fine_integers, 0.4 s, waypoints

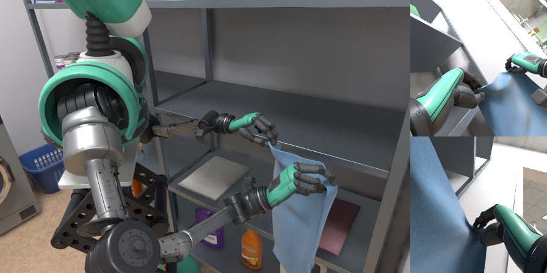R 535 -297 445, 95 -29 -13, 13 -2 99, 1, tips 14 41 122, 24 58 125, 6 57 125, -11 43 56, -22 42 51. L 469 -85 444, 62 -57 -54, -44 31 -84, 0, tips 18 -42 123, 24 -57 126, 6 -53 123, -10 -43 56, -22 -42 51. Camera 222 -805 872, 7 88 -47, 99 -12 -7
53496,-29684,44466,14306,10849,9211,150,1443,4125,12221,2356,5801,12535,556,5749,12546,-1053,4280,5593,-2199,4154,5076,46855,-8515,44400,-10724,22315,-12602,0,1811,-4175,12296,2404,-5740,12575,627,-5298,12318,-1042,-4310,5568,-2186,-4188,5097

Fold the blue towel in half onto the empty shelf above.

53522,-29690,48270,14312,10865,9198,0,1655,5282,11797,2190,4892,12198,591,5048,12211,-1075,4302,5572,-2131,4094,5127,46897,-8490,48237,-10741,22352,-12585,0,1701,-5458,11792,2203,-4807,12242,524,-4968,12199,-1064,-4345,5539,-2109,-4101,5176
